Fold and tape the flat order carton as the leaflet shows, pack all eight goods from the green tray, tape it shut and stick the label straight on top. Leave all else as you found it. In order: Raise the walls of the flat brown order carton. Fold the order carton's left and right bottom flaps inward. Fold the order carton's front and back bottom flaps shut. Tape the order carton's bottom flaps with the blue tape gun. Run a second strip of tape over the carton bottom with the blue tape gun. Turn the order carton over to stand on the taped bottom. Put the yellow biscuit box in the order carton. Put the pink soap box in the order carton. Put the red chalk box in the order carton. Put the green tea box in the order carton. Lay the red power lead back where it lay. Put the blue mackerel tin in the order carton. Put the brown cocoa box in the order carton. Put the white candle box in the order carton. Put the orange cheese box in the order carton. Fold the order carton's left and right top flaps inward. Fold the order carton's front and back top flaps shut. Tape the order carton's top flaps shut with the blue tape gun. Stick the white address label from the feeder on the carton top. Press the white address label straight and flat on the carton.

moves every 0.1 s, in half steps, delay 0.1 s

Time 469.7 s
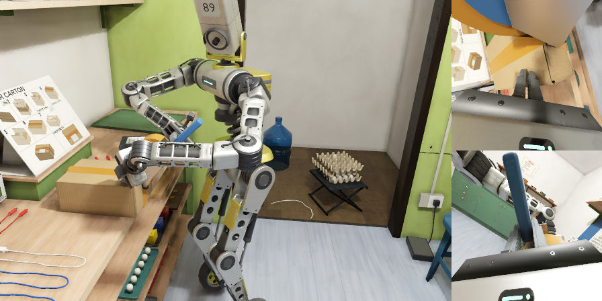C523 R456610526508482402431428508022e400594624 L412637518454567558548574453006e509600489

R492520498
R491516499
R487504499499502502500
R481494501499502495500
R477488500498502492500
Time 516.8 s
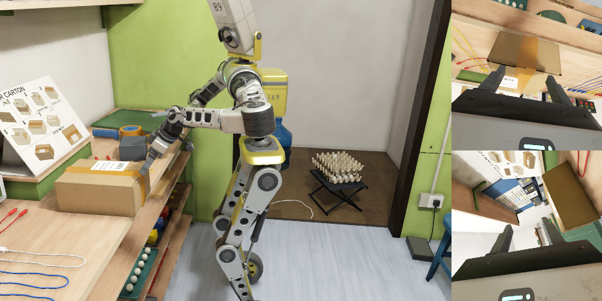C523 R423618599427493432511597478060e460623708 L429634532444582506490500401084e516576488

L505548499500504507500
L498554499500502504500
L497554501501500503500
L497550501
L498544499
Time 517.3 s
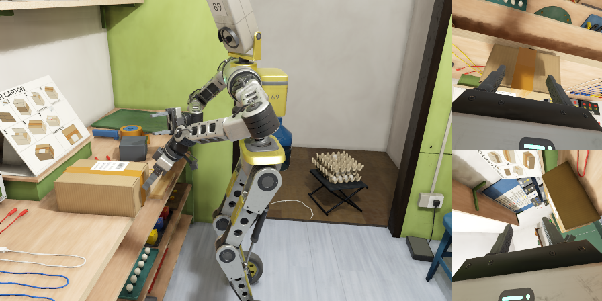C523 R423618599427493433511597478060e460623708 L430649532439579508487500401084e517577488

L498526499
hold
L500500500499500502500
hold
L501500498500500500500
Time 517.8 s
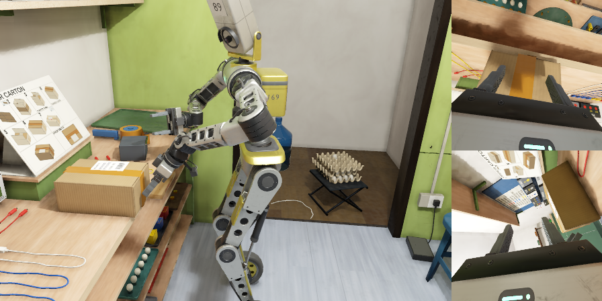C523 R423618599427493433511597478060e460623708 L430652532439579507487499401084e516579488

hold
hold
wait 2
L490500501
L483500502
L482500503
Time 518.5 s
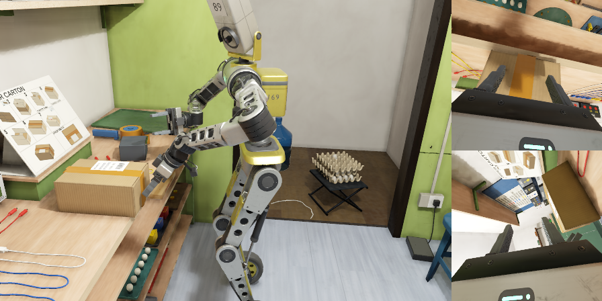C523 R423618599427493433511597478060e460623708 L430652532439579507487499401084e515579488

L485498503
L483498502
L480500502
L477500503
L477500503
